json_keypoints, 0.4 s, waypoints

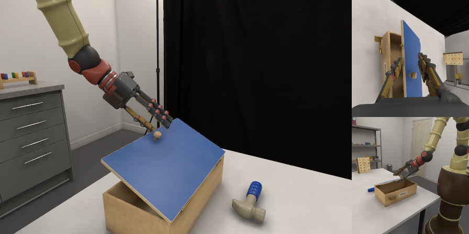R 606 264 979, 71 -18 -68, 51 -52 68, 48. Camera 490 -339 1205, 26 92 -31, 96 -26 2
{"arm": {"points": [520.7, 285.8, 1060.5, 588.7, 281.5, 956.1, 623.6, 245.9, 1002.5]}}

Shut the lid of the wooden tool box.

{"arm": {"points": [504.8, 312.2, 999.1, 574.6, 297.4, 896.8, 607.2, 264.4, 946.2]}}
